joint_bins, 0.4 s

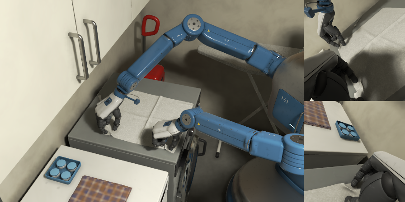R joints -60 143 35 72 110 -32 27, 948 -412 871, 0 1 -100, 100 0 0, 14, tips 21 41 177, 23 91 178, 7 62 106, -14 57 93, -31 56 85. L joints 105 12 -107 89 85 -43 32, 752 -188 872, 1 -1 -100, -63 78 -1, 23, tips 21 -35 177, 26 -98 178, 5 -61 105, -14 -57 94, -30 -56 84. Torso joints 203. Camera 1300 740 2044, -35 -68 -64, -89 46 0

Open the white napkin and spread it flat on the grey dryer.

128 128 128 128 128 128 127 27 128 128 128 127 128 128 129 128 128 128 128 128 128 128 128 127 128 128 127 127 128 128 38 128 124 128 126 128 128 129 128 128 128 128 127 128 128 128 128
